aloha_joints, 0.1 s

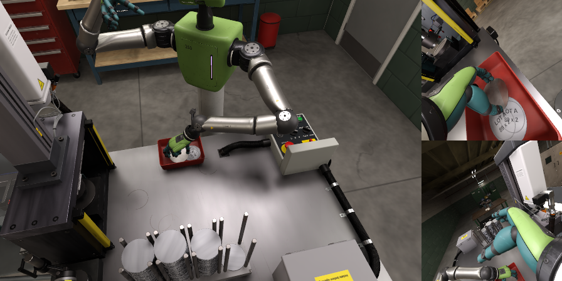R joints 88 47 -17 126 -95 81 -77, 371 -115 1489, 16 93 -34, 97 -9 21, 96, tips 15 -12 123, 21 106 124, 4 106 125, -13 107 122, -28 104 102. L joints 78 45 -100 120 54 -45 33, 445 54 921, 1 -1 -100, -59 81 -1, 70, tips 15 -6 125, 24 -91 126, 6 -92 125, -10 -41 62, -21 -39 54. Camera 1030 515 1899, -57 -28 -77, -44 90 -1
[1.364, 0.789, -1.737, 2.096, 0.939, -0.792, 0.574, 0.73, 0.015, -0.006, 0.125, 0.024, -0.091, 0.126, 0.006, -0.092, 0.125, -0.010, -0.041, 0.062, -0.021, -0.039, 0.054, 1.542, 0.827, -0.304, 2.200, -1.663, 1.417, -1.338, 1.00, 0.015, -0.012, 0.123, 0.021, 0.106, 0.124, 0.004, 0.106, 0.125, -0.013, 0.107, 0.122, -0.028, 0.104, 0.102]

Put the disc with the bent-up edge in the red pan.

[1.361, 0.789, -1.738, 2.095, 0.935, -0.789, 0.574, 0.90, 0.016, 0.005, 0.124, 0.023, -0.097, 0.125, 0.006, -0.097, 0.125, -0.010, -0.041, 0.064, -0.021, -0.039, 0.059, 1.542, 0.827, -0.304, 2.200, -1.663, 1.417, -1.338, 1.00, 0.015, -0.012, 0.123, 0.021, 0.106, 0.124, 0.004, 0.106, 0.125, -0.013, 0.107, 0.122, -0.028, 0.104, 0.102]
